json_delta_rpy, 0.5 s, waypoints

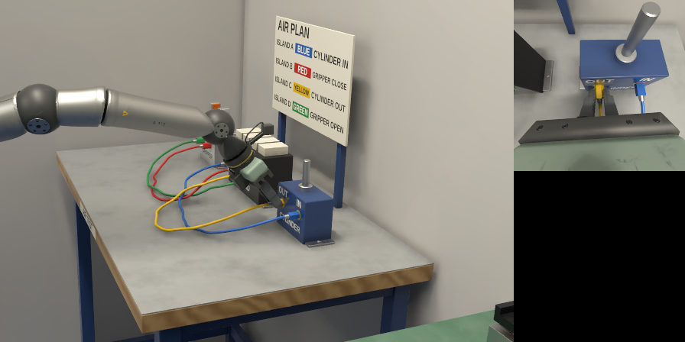R 855 -220 67, 60 -7 -80, 2 -99 11, 14. Camera 216 -1572 626, 38 87 -31, 92 -39 3

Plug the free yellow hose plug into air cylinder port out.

{"arm": {"position": {"x": 6.6, "y": 0.1, "z": -0.3}, "rotation": {"roll": 0.1, "pitch": -0.7, "yaw": -0.1}, "grip": 0.00}}
